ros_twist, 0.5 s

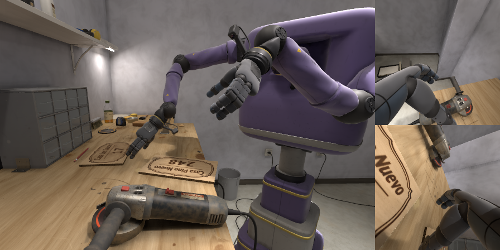R 523 -438 68, 28 -47 -84, 91 42 6, 83, tips 17 -11 104, 26 92 107, 7 92 107. L 574 -49 299, 38 -62 -68, -68 -69 25, 83, tips 17 11 104, 26 -92 107, 7 -92 107. Camera 906 175 339, -72 -66 -23, -68 74 1

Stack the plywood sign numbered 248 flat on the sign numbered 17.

right_twist: {linear: {x: -0.002, y: -0.001, z: -0.053}, angular: {x: 0.00, y: 0.00, z: 0.00}}
right_gripper: {position: 0.083}
right_thumb: {thumb_x: 0.000, thumb_y: 0.000, thumb_z: 0.000}
right_index: {index_x: 0.000, index_y: 0.000, index_z: 0.000}
right_middle: {middle_x: 0.000, middle_y: 0.000, middle_z: 0.000}
left_twist: {linear: {x: 0.000, y: 0.000, z: 0.000}, angular: {x: 0.00, y: 0.00, z: 0.00}}
left_gripper: {position: 0.083}
left_thumb: {thumb_x: 0.000, thumb_y: 0.000, thumb_z: 0.000}
left_index: {index_x: 0.000, index_y: 0.000, index_z: 0.000}
left_middle: {middle_x: 0.000, middle_y: 0.000, middle_z: 0.000}
